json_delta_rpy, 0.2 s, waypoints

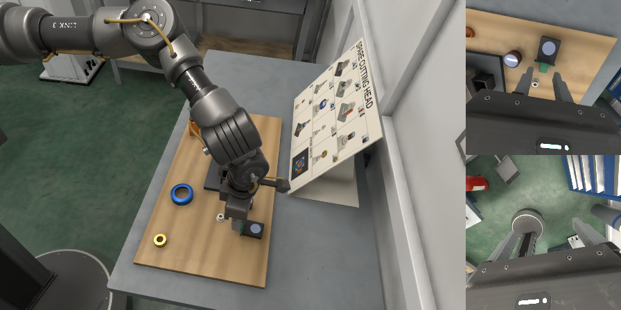R 453 -358 307, 0 0 -100, 0 -100 0, 110. L 647 261 58, 0 0 -100, 12 -99 0, 40. Camera 741 -115 719, -20 63 -75, 94 35 5

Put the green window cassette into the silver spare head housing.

{"right": {"position": {"x": -0.2, "y": 0.1, "z": 0.0}}, "left": {"position": {"x": 0.1, "y": 0.0, "z": -13.2}, "rotation": {"roll": -0.1, "pitch": -0.2, "yaw": -0.1}}}
